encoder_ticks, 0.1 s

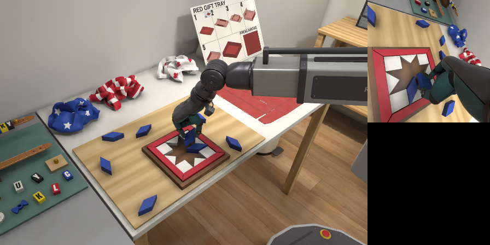R joints -42 79 88 0 -56 -10, 495 422 867, -11 -23 -97, 62 75 -25, 7, tips 15 27 121, 15 66 123, 7 32 74, -8 29 67, -17 31 59. Torso joints 701. Base. Camera -87 800 1492, 66 -40 -64, -49 -87 4
1567,2943,88,2053,1410,1936,7,15,27,121,15,66,123,7,32,74,-8,29,67,-17,31,59,701,0,0,2048

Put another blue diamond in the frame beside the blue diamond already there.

1575,2927,64,2093,1509,1888,0,16,33,119,17,60,122,7,32,73,-8,29,64,-16,31,59,701,0,0,2048
